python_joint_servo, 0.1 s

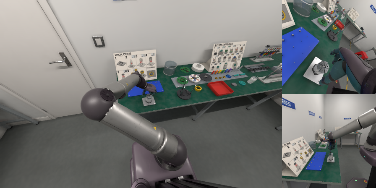R joints -62 52 -66 105 12 50 85, 493 -2 897, 0 0 -100, 8 -100 0, 69, tips 15 -10 124, 16 104 124, 6 44 81, -10 41 66, -22 39 60. Torso joints 638. Base. Head -9 52. Camera 17 144 1517, 61 -9 -78, -15 -99 0
arm.servo_j([-1.082, 0.908, -1.154, 1.835, 0.208, 0.872, 1.481])
arm.gripper.move(0.069)
arm.move_thumb(0.015, -0.010, 0.124)
arm.move_index(0.016, 0.104, 0.124)
arm.move_middle(0.006, 0.044, 0.081)
arm.move_ring(-0.010, 0.041, 0.066)
arm.move_little(-0.022, 0.039, 0.060)
torso.move(0.638)
base.move(0.000, 0.000, 0.000)
head.move(-0.150, 0.901)

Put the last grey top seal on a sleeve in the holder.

arm.gripper.move(0.071)
arm.move_thumb(0.015, -0.012, 0.123)
arm.move_index(0.016, 0.106, 0.123)
arm.move_middle(0.006, 0.044, 0.075)
arm.move_ring(-0.010, 0.041, 0.065)
arm.move_little(-0.021, 0.039, 0.060)
